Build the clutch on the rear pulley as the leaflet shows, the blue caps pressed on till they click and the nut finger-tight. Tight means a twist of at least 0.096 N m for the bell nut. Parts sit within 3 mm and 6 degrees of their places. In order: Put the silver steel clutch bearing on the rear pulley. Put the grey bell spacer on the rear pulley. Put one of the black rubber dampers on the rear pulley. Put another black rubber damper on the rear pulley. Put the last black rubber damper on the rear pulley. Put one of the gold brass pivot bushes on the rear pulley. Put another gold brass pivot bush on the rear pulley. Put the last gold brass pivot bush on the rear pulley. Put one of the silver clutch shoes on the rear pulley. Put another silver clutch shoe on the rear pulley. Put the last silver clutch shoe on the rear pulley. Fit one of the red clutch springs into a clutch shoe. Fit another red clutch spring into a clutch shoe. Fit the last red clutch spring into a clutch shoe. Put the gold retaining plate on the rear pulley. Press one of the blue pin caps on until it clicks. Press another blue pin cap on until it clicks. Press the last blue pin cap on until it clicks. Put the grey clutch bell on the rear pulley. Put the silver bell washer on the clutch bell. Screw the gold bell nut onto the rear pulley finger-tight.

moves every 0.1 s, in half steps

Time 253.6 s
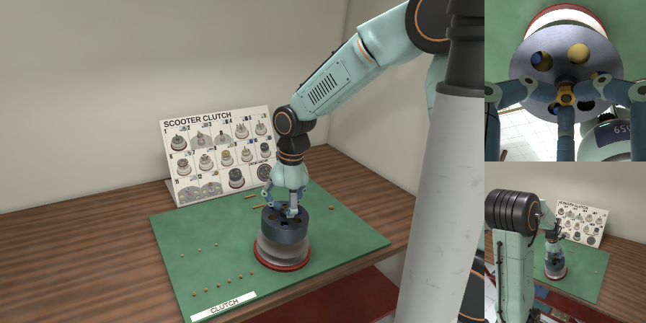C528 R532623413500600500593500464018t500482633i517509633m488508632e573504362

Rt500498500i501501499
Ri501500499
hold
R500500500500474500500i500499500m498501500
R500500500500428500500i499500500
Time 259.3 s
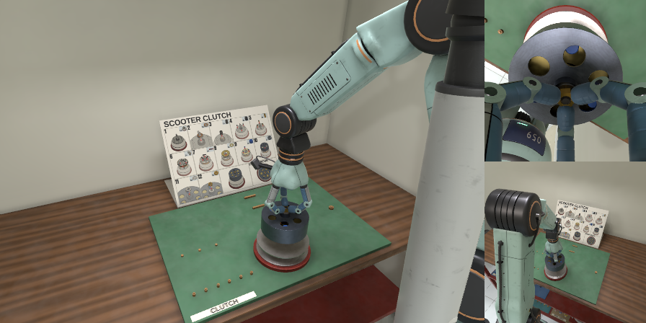C528 R532624413500600500589500545012t500486632i513508632m489507632e573504362

R499502496500614500500i492494494
R499502496500614500500
R497502494500606500500
R496502496500566500500
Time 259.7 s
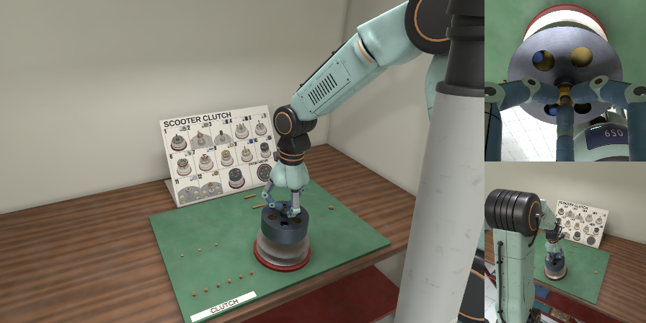C528 R532624413500600500595500468012t500485632i513507632m489506631e573504362

R497502497500522500500m507495494
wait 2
Rt500502499i495498497m504497497
Rt500500501i499500500m501500500
Rt500498500i502501500m498501500
Rt500496500i503501500m496502500
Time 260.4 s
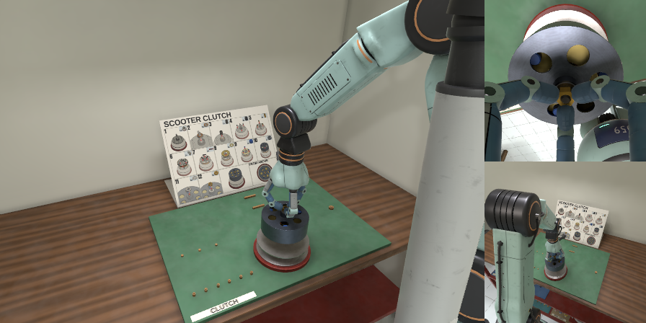C528 R532624413500600500593500464014t500484633i514508633m489507632e573504362

hold
R499500499t500498500
hold
hold
